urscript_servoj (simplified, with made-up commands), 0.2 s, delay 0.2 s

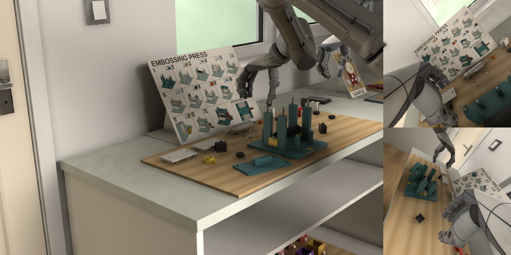R joints 69 85 -51 122 107 -60 -5, 566 -261 956, 0 0 -100, 50 86 0, 30, tips 15 27 134, 25 74 135, 7 74 135, -11 75 131. L joints 126 53 -124 131 52 -56 117, 608 86 934, 13 3 -99, -99 2 -13, 67, tips 12 -9 134, 25 -93 135, 7 -93 135, -12 -93 131. Torso joints 555. Base. Camera -283 1229 1281, 69 -67 -29, -70 -71 -3
right: servoj([1.2048, 1.4778, -0.8836, 2.1339, 1.8692, -1.0486, -0.0920])
right: rq_move(181)
right: set_thumb([0.015, 0.027, 0.134])
right: set_index([0.025, 0.074, 0.135])
right: set_middle([0.007, 0.074, 0.135])
right: set_ring([-0.011, 0.075, 0.131])
left: servoj([2.1921, 0.9251, -2.1609, 2.2887, 0.9050, -0.9850, 2.0420])
left: rq_move(90)
left: set_thumb([0.012, -0.009, 0.134])
left: set_index([0.025, -0.093, 0.135])
left: set_middle([0.007, -0.093, 0.135])
left: set_ring([-0.012, -0.093, 0.131])
set_torso([0.555])
set_base([0.000, 0.000, 0.0000])

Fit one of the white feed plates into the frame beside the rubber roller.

right: servoj([1.2038, 1.4787, -0.8837, 2.1337, 1.8694, -1.0483, -0.0933])
right: set_middle([0.007, 0.075, 0.135])
left: servoj([2.1081, 1.0824, -2.1740, 2.1636, 0.9494, -0.8611, 1.7769])
left: rq_move(84)
left: set_thumb([0.011, -0.008, 0.134])
left: set_index([0.025, -0.094, 0.135])
left: set_middle([0.007, -0.094, 0.135])
left: set_ring([-0.012, -0.094, 0.131])
set_base([0.000, 0.000, -0.0002])
